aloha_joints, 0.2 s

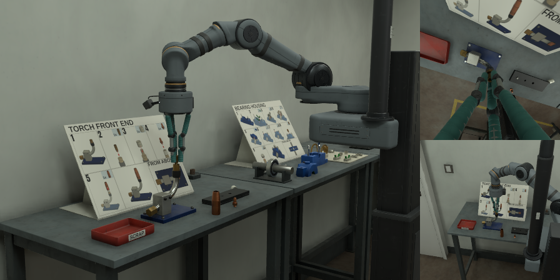R joints -10 -51 55 61 -21 75 157, 444 448 1019, 0 0 -100, 89 -46 0, 11. Torso joints 873. Base. Camera -574 1620 1306, 60 -79 -15, -80 -61 0
[-0.177, -0.894, 0.960, 1.069, -0.367, 1.314, 2.746, 0.08, 0.873, 0.000, 0.000, 0.000]

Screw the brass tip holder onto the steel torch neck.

[-0.179, -0.890, 0.966, 1.066, -0.366, 1.312, 2.748, 0.00, 0.873, 0.000, 0.000, 0.000]
